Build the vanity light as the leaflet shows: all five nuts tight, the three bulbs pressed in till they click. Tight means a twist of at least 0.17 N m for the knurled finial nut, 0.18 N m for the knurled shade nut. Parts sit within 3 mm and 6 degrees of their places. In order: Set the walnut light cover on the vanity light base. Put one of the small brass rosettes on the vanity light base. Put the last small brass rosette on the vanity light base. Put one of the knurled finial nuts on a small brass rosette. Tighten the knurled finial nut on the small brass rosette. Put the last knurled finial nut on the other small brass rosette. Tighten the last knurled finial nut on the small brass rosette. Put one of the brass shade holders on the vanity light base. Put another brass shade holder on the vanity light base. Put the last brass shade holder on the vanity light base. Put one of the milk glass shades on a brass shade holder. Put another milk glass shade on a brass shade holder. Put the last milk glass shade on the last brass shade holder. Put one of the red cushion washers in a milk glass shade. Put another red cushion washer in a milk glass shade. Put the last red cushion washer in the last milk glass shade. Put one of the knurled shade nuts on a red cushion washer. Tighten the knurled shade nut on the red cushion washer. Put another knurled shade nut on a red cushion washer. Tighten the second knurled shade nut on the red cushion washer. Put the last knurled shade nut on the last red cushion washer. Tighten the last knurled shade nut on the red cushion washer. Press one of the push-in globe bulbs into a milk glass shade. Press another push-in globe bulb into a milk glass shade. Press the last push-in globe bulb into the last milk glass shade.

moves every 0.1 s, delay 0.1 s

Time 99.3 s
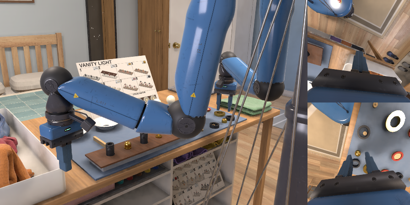C518 R580613570499600500407500536039e597567493 L441602419500600500439500421000e518566416

R504519503
R501513501
hold
R500506500
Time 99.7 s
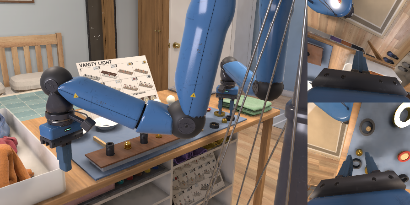C518 R583619572500600500406500534039e597567493 L441602419500600500439500421000e517566416

hold
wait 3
R500511500
R499517500
R499523500
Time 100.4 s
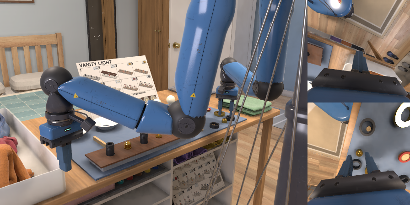C518 R583621572500600500406500535039e597567493 L441602419500600500439500421000e517566416

R499526500
R499521500
R500515500
hold
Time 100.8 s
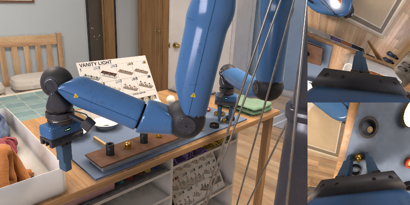C518 R582628572500600500406500535039e597567494 L441602419500600500439500421000e517566416

hold
R500506500500500500461
hold
hold
hold
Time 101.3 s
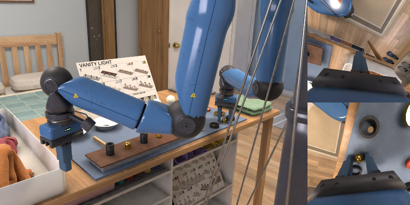C518 R582629572500600500406500535039e597567494 L441602419500600500439500421000e518566416

hold
hold
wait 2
R499498499500495500500
R497490497500487500500
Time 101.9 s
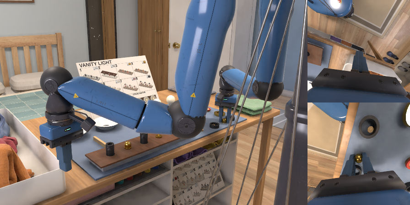C518 R582629572500600500406500535024e597567494 L441602419500600500439500421000e517566416

R489486492500472500500
R481486485499458500500
R473491479499451500500
R468496476500447500500
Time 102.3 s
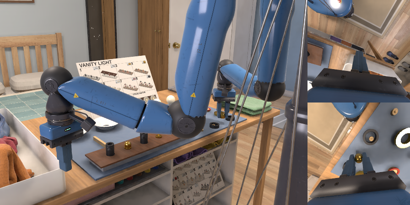C518 R579622570500600500400500503024e598567491 L441602419500600500439500421000e517566416

R467498475500446500500
R467499475499446501500
R467499475499445501500
R466499474500445500500
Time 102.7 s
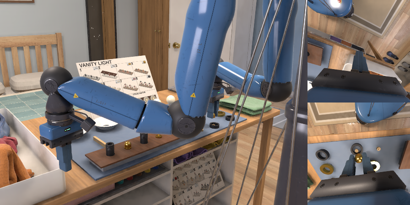C518 R563617557501600500437501422024e602566488 L441602419500600500439500421000e517566416

R466499474500445500500
R466498475499445500500
R466498475499445500500
R466499475499445501500
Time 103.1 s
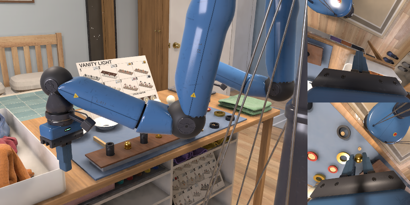C518 R548614546501600501518501402024e605566491 L441602419500600500439500421000e517566416

R466499475499445501500
R466498475499445500500
R466498475499446500500
R465499474499446501500
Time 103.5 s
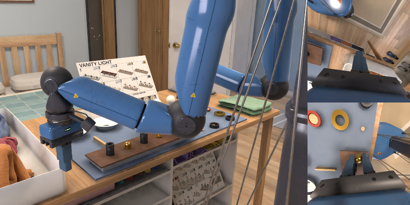C518 R533610535501600501586500449024e602567497 L441602419500600500439500421000e517566416

R465499474500445501500
R465498475500445500500
R466500475499446500500
R468505476499447500500
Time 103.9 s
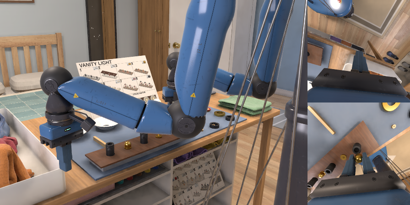C518 R518607523500600501595499531024e593567501 L441602419500600500439500421000e517566416

R476517482499452501500
R485526489499459501500
R493525495500473501500
R498519499500487501500
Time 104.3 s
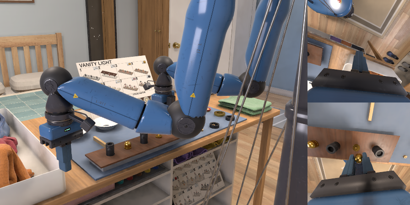C518 R507612515500600500549500587024e585566502 L440602419500600500439500421000e518566416

R500512500
hold
hold
hold
hold
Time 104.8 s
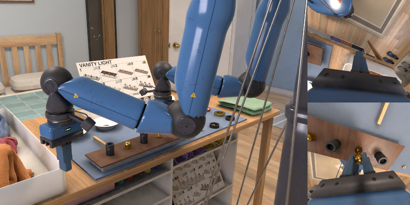C518 R506615515500600500539501592024e585567502 L441602419500600500439500421000e518566416

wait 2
R496508502
R493511504
R493514504
R496516502
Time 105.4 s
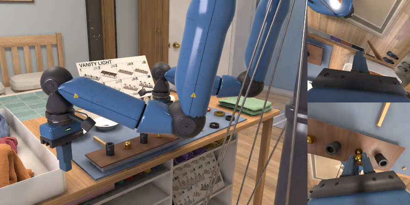C518 R505616515500600500539501592024e583566502 L441602419500600500439500421000e518566416

R498514501
R500512501
hold
R500507500
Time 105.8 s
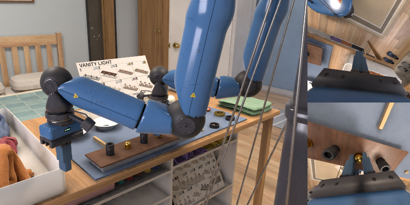C518 R503620516500600500539501592024e582566503 L441602419500600500439500421000e517566416

hold
L500506500
R500507500500504500500
R500507500500525500500
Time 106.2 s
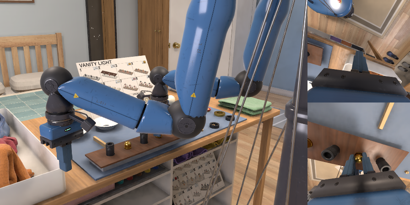C518 R503620516500600500540500592024e582566503 L441602419500600500439500421000e518566416

R500507500500547500500
R500507500500556500500
R500507500500558500500
R500507500500559500500
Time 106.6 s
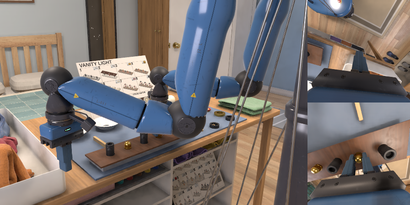C518 R503620516499600500589500545024e582566503 L441602419500600500439500421000e518566416

R500507500500559500500
R500507500500559500500
R499507500500559500500
R499507500500559500500
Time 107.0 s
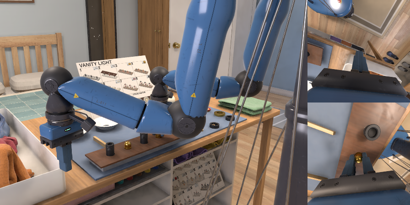C518 R504620516500600500591500457024e582566502 L441602419500600500439500421000e518566416

R499507500500559500500
R499507500500559500500
R499507500500559500500
R499507500500559500500
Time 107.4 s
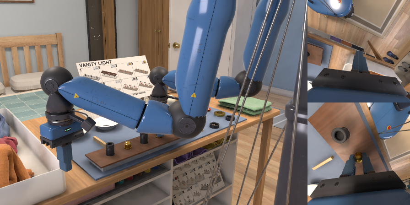C518 R504620516500600501523500403024e582566503 L441602419500600500439500421000e518566416

R499507500500559501500
R499507500500558501500
R499507501500558500500
R500507501500559500500
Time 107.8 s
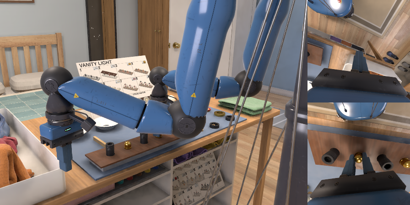C518 R504620516500600500439500421024e582566503 L441602419500600500439500421000e518566416

R500507501500559501500
R500507501500559500500
R500507501500559500500
R500507501500559500500
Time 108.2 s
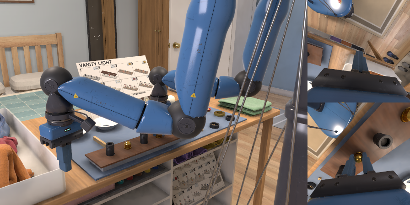C518 R504620516501600500401501488024e582566503 L441602419500600500439500421000e518566416

R500507501500559500500
R500507500501559500500
R500507500501558500500
R500507500500553500500
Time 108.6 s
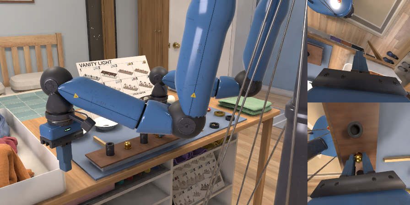C518 R503620516500600500437500578024e582566503 L441602419500600500439500421000e518566416

R500507500500545500500
R500507500500532500500
R500507500500519500515
R500507500500510500507
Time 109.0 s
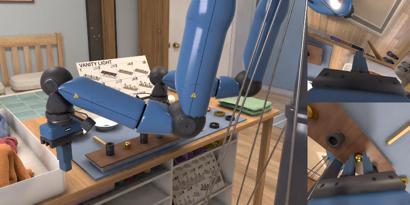C518 R503621516500600500488500599024e582566503 L441602419500600500439500421000e518566416

hold
hold
hold
hold
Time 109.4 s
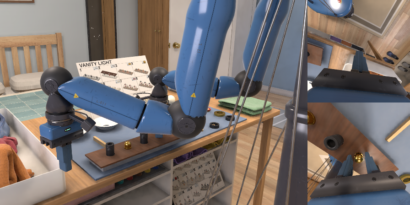C518 R503621516500600500496500600032e582566503 L441602419500600500439500421000e518566416

hold
hold
R500505500500475500500
R500504500500451500500
R500505500500444500500
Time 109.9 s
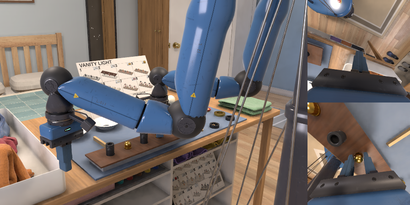C518 R503621516500600500470500595031e582566503 L441602419500600500439500421000e518566416

R500506500500442500500
R500506500500442500500
R500505500500443500500
R500505500500443500500
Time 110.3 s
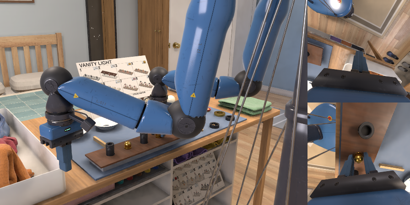C518 R503621516500600500407500538031e582566503 L441602419500600500439500421000e518566416

R500506500500443500500
R500506500500443500500
R500506500500442500500
R500506500500442500500
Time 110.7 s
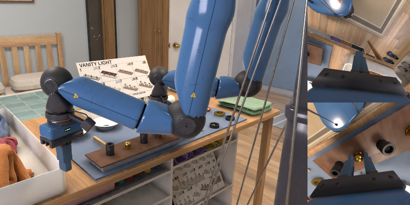C518 R503620516500600500412500452031e582566503 L441602419500600500439500421000e518566416

R501506500500443500500
R501506500500443500500
R500506500500443499500
R500506500500443499500
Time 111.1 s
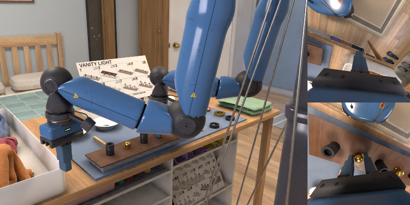C518 R504621516500600500482500402031e582566503 L441602419500600500439500421000e518566416

R500505500500443500500
R500505500500443500500
R500506500500443500500
R500506500500442500500
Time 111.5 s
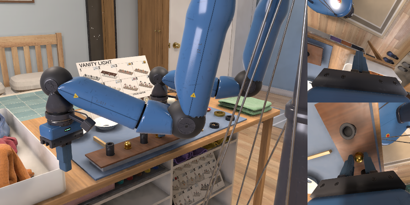C518 R503620516500600500564500424031e582566503 L441602419500600500439500421000e518566416

R500506500500443500500
R500506500500443500500
R500506500500443500500
R500505500500443500500
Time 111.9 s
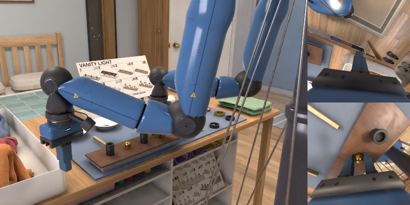C518 R503621516500600500600500502031e582566503 L441602419500600500439500421000e518566416

R500505500500443500500
R500506500500442500500
R500506500500446500469
R500506500500467500500
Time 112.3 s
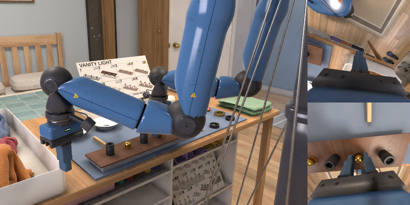C518 R503620516500600500570500571031e582566503 L441602419500600500439500421000e518566416

hold
hold
hold
hold
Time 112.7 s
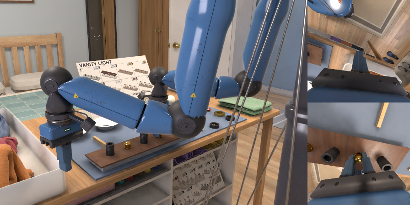C518 R503621516500600500547500588024e582566503 L441602419500600500439500421000e518566416

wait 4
R501506500
hold
hold
R501506500500524500500
R501506500500549500500
R501506500500557500500
R501506500500557500500
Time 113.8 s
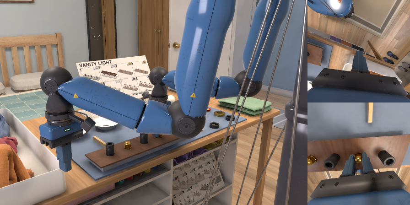C518 R503621516500600500576500565024e582566503 L441602419500600500439500421000e518566416

R500506499500557500500
R500506499500557500500
R500506499500557501500
R500506500500557501500
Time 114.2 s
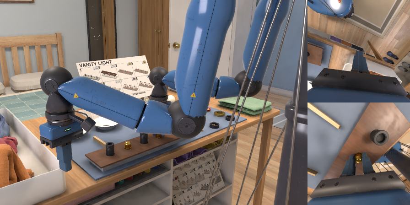C518 R504621516500600500600500494024e582566503 L441602419500600500439500421000e518566416

R500506500500558500500
R500506500500558500500
R499506500500557500500
R499506500500557500500
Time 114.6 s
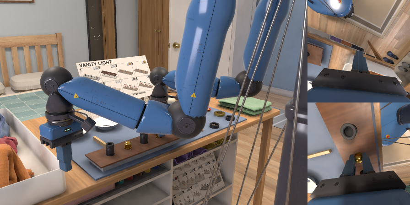C518 R504621516500600500558500419024e582566503 L441602419500600500439500421000e518566416

R499506500500557500500
R499506500500557500500
R499506500500558500500
R499506501500558501500
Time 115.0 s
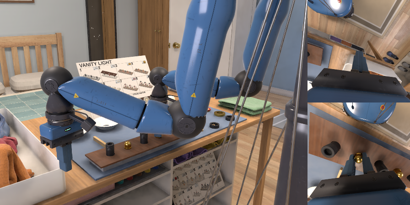C518 R504621516501600500464500407024e582566503 L441602419500600500439500421000e518566416

R499506501500557500500
R500506501500557500500
R500506501501557500500
R500506501501558500500
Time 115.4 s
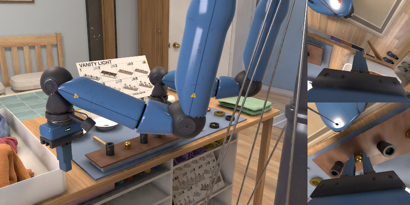C518 R504621516500600499405500469024e582566503 L441602419500600500439500421000e518566416

R500506501500558500500
R500506501500557500500
R500506501501557500500
R500506501501556500500
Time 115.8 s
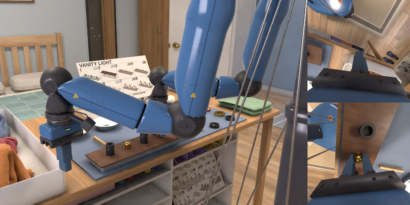C518 R503621516500600499416500555024e582566503 L441602419500600500439500421000e518566416

R501506501500551500500
R501506501500544500500
R501506501500532500500
R501506500500519500515
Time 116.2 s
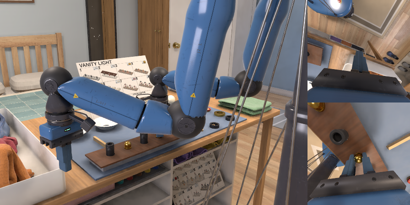C518 R503621516500600500479500598024e582566503 L441602419500600500439500421000e518566416

R501506500500509500507
hold
hold
hold
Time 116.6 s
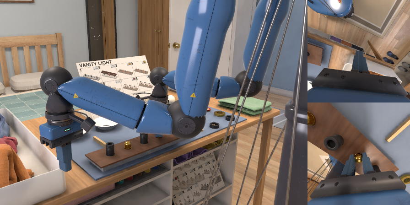C518 R503621516499600500497500600031e582566503 L441602419500600500439500421000e518566416

hold
hold
hold
R500506500500475500500
R500506500500451500500
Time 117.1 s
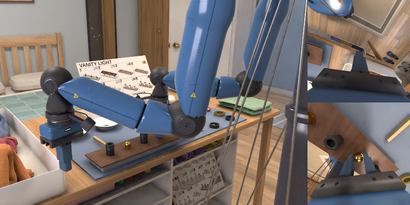C518 R504621516500600500497500600031e583566503 L441602419500600500439500421000e518566416

R500506500500443500500
R500505500500443500500
R500505500500443500500
R500506500500442500500
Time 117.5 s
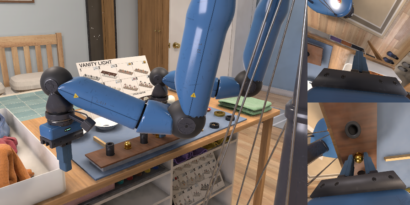C518 R504621516500600499425500566031e582566503 L441602419500600500439500421000e518566416

R500506500500443500500
R500506500500443500500
R500506500500442500500
R500505500500443500500
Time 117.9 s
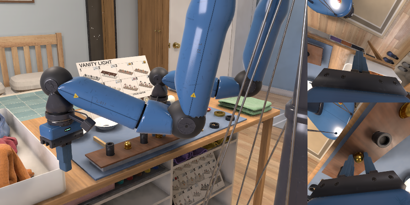C518 R503621516500600500401500484031e582566503 L441602419500600500439500421000e518566416

R500505500500443500500
R500506500500443500500
R500506500500443500500
R500506500500443500500
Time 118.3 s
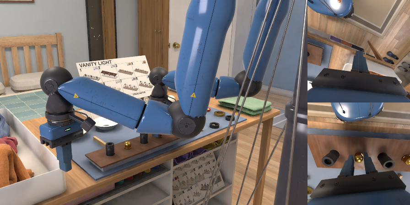C518 R503621516500600500450500413031e582566503 L441602419500600500439500421000e518566416

R500506500500442500500
R501506500500442500500
R501506500500443500500
R500505500500443500500
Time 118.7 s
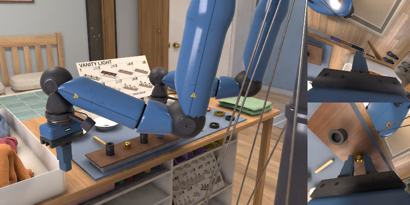C518 R504621516500600500536500407031e582566503 L441602419500600500439500421000e518566416

R500505500500443500500
R500506500500443500500
R500506500500443500500
R500506500500442500500
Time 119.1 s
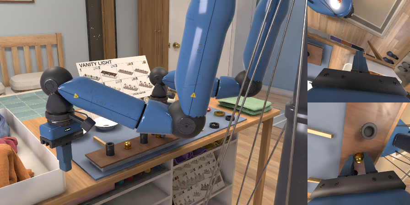C518 R504621516500600500595500468031e582566503 L441602419500600500439500421000e518566416

R500506500500442500500
R500506500500443500500
R500505500500443500500
R500505500500447500469
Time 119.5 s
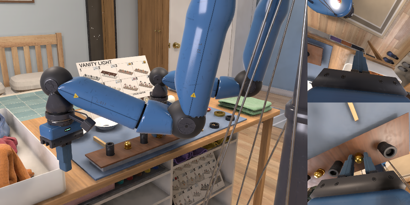C518 R503621516500600500584500554031e582566503 L441602419500600500439500421000e518566416

R500506500500467501500
hold
R501506500500499500500
hold
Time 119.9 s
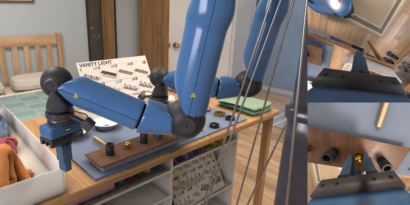C518 R503621516499600500547500588025e583566503 L441602419500600500439500421000e518566416

hold
hold
hold
R500505500500525500500
R500505500500549500500
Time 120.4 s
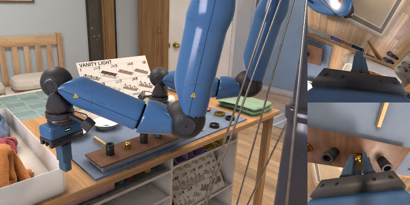C518 R503621516499600500547500588024e583566503 L441602419500600500439500421000e518566416

R500505500500556500500
R500505500500557500500
R500505500500558500500
R500505500500557500500
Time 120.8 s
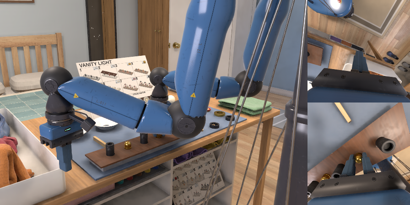C518 R503621516500600500599500516024e582566502 L441602419500600500439500421000e518566416

R500505500500557500500
R500505500500557500500
R500505500500557500500
R500505500500558500500
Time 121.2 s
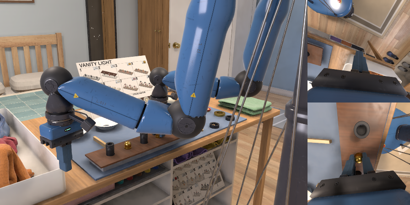C518 R504621516500600501575500434024e582566503 L441602419500600500439500421000e518566416

R500505500500558500500
R500505500500557500500
R500505500500557500500
R500505500500557501500
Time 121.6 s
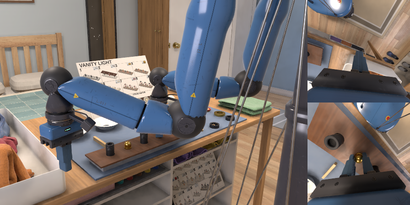C518 R504621516501600500496500400024e582566503 L441602419500600500439500421000e518566416

R500505500500557501500
R500505500500558500500
R500505500500558500500
R500505501500557500500
